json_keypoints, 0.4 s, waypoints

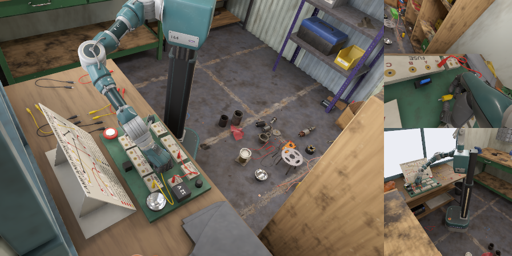R 570 55 802, 7 -1 -100, 15 99 0, 12, tips 17 27 106, 18 66 108, 6 43 74, -10 41 66, -21 39 59. Base. Camera 1211 182 1791, -67 -3 -74, -19 97 14
{"arm": {"points": [561.9, 57.0, 922.2, 567.6, 39.2, 802.6, 572.6, 71.2, 802.4], "thumb": [17.3, 27.4, 106.4], "index": [17.7, 66.2, 107.9], "middle": [6.0, 43.3, 74.1], "ring": [-10.0, 40.7, 65.7], "little": [-21.1, 39.4, 59.1]}, "base": [0.0, 0.0, 0.000]}

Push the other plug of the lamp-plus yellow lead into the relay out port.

{"arm": {"points": [561.8, 56.9, 916.2, 567.6, 39.2, 796.5, 572.6, 71.2, 796.4], "thumb": [17.3, 27.3, 106.4], "middle": [6.0, 43.3, 74.3], "ring": [-10.0, 40.2, 65.3], "little": [-21.8, 39.4, 58.0]}, "base": [-0.4, -0.2, -0.001]}
